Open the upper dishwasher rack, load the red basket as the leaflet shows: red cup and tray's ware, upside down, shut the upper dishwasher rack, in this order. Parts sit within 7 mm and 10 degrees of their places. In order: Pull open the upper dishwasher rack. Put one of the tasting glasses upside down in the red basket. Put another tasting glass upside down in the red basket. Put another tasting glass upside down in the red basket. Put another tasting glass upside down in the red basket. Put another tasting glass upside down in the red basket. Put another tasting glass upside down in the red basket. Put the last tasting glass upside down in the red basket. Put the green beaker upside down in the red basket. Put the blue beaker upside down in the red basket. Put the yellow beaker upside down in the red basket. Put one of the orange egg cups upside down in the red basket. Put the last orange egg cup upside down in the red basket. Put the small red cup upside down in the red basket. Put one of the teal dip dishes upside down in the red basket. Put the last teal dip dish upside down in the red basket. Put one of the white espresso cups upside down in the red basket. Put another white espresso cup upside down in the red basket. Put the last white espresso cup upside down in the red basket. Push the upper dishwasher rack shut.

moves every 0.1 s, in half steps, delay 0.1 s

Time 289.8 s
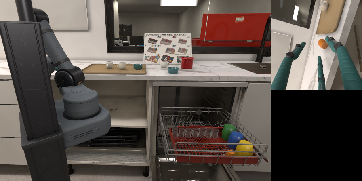C519 R383551516530517594580549465079e390487441

R508516531
R508518528500498500500
R506518524500498500500
R507516521
R507512513
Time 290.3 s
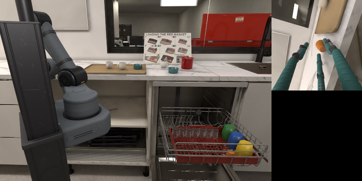C519 R386555524528517594580550467062e390489447

R501506507500498500460
R500502503500500500460
R501502501500500500460
R501502501500500500460
R500500500500500500460
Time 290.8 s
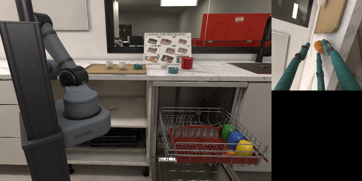C519 R386557526528517594580550467047e389490449

R500500500500500500490
R500500500500500500490
R500500500500500500490
hold
hold
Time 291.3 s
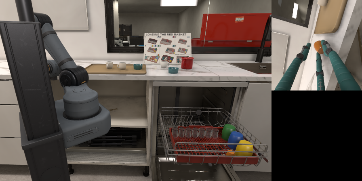C519 R386557527528517595580550467045e389490449

hold
R500492500
R503480500
R511464500
R518452499
R518456499
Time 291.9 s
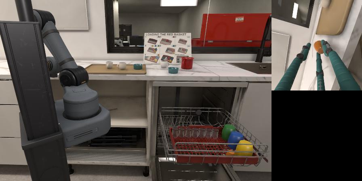C519 R388551527528518594580550467045e393488448

R513468499
R506484500
hold
hold
hold
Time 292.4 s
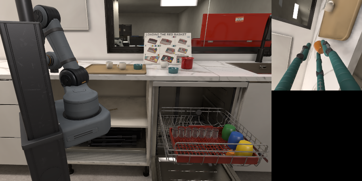C519 R390546526528517595580550467045e401484445

R504496502501504510500
R510492502501508524500
R520488503500514544500
R527482502501520559500
R534476504502528575500
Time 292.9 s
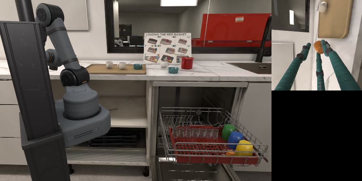C519 R393544527531524592563567461045e406482445

R540474504503534585500
R544474503505538586500
R545476501506542585500
R548478498506546582500
R551480496506550579500
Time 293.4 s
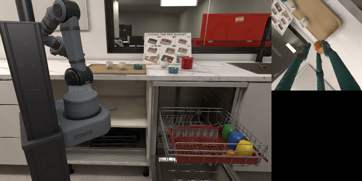C519 R404537528534547581481588457045e425479441

R552482494507554577500
R557484493507560574500
R562488490505564569500
R567490486505566567500
R573492483507570562500
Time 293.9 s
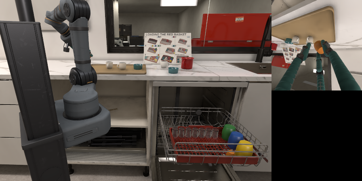C519 R420532526534568565413549493045e438478438

R577496479506574558500
R583502477506576555500
R588504474506580552500
R596508467504582548500
R601514464502582542500
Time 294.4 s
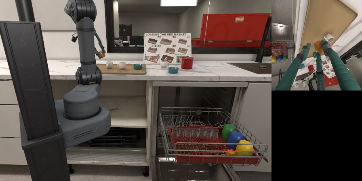C519 R443532520531584544420498560045e446479435

R606520460502582537500
R611526458502582531500
R613532453501576527500
R614536452499572523500
R614538449500566517500
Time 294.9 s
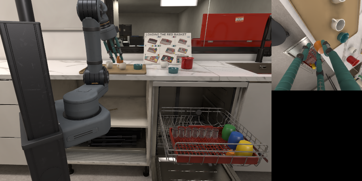C519 R473539508527594523487480597045e453479433

R613540448498560513500
R609544446498556510500
R609548446498552507500
R607550448498546504500
R606552446498542504500
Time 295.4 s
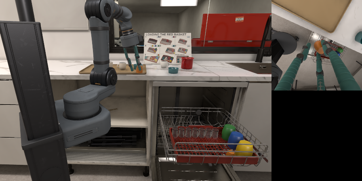C519 R504552494524597507542483589045e461478435

R605554448497538503500
R603556446499536501500
R602558447499532499500
R600560446499528499500
R600562446499526499500
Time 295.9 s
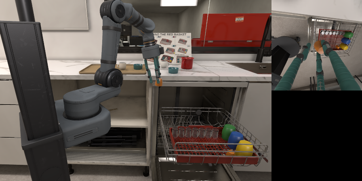C519 R532568479521598497571487570045e476479440

R599564445499526499500
R598566446497522497500
R596568447497520497500
R595570449499518496500
R593572447499518496500
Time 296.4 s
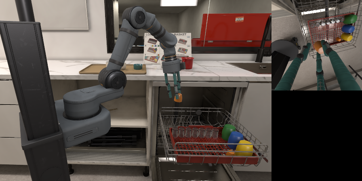C519 R559586464519598490585489551045e498485444

R592574446499516496500
R590576447499514496500
R589578449499514496500
R586580448499516496500
R583584448499516496500
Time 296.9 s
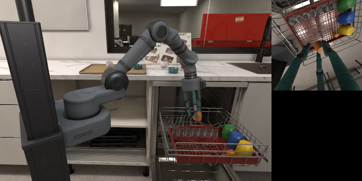C519 R583607449517597485593489536045e523499443

R580588451499516496500
R575590454497518494500
R569590457497520494500
R557580465497518494500
R545568471497516494500
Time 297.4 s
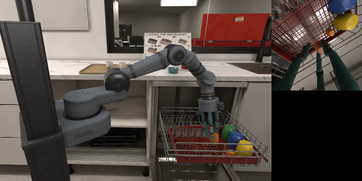C519 R603632435515597480598488517045e543524438

R530546482497512494500
R516526493499506496500
R508510503499502496500
hold
R500500503
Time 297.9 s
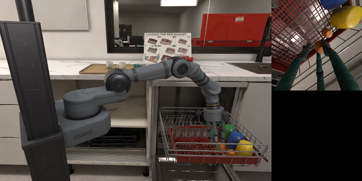C519 R609641431516596477599485509045e548538435

hold
hold
R501506501
R501514501
R501524501
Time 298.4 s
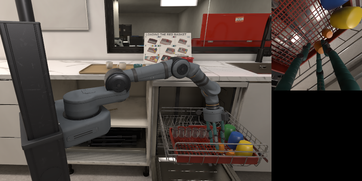C519 R609642432516596477599485509045e548538436

R503530503
R501536501
R500536500
R500530500
R501522501
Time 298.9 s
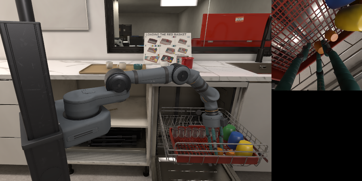C519 R608651432516596477599486509045e549546436

R500514500
R501506499
R500502500
hold
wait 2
R500500500500500500514
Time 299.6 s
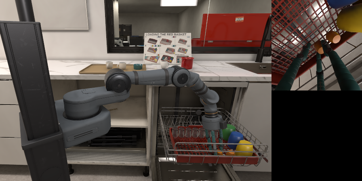C519 R609653432517596477598485509045e550549436

R500500500500500500511
hold
hold
hold
hold
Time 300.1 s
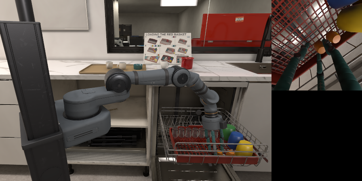C519 R609653432517596477598485509056e550549436

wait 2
R500496500
R500490500
R499476501
R497462506
R494444514501498501500
R492430521501496501500
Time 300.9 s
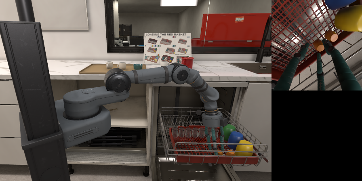C519 R609648432517596477598485509056e549544436

R491414531506494500500
R488402539508492500500
R487392548513490499500
R490388554517484498507
R491388558523478498500
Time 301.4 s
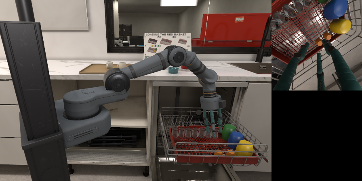C519 R606624442519597485597483515056e543523438

R491390563527476496516
R494392569530472494500
R497392575536466491516
R497394578538464488500
R498396582540462484516
